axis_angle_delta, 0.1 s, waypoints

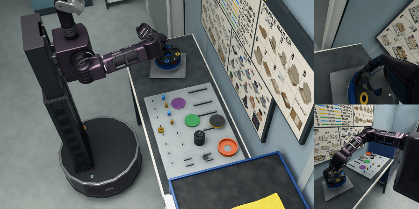R 491 135 115, 0 1 -100, 96 29 0, 17, tips 13 24 104, 21 51 106, 6 55 105, -8 33 50, -18 33 45. Base. Camera 129 -1400 1577, 12 61 -78, 96 -28 -7

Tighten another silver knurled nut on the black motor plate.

position: 0.0 -0.1 0.0; rotation: -0.01 0.00 -1.00 36.1; gripper: 0.3; thumb: 0.1 1.7 -0.6; index: -0.2 -1.0 -0.4; middle: -0.1 -1.1 -0.4; ring: 0.0 0.1 -0.2; little: 0.0 0.1 -0.2
base: 0.0 0.0 0.0
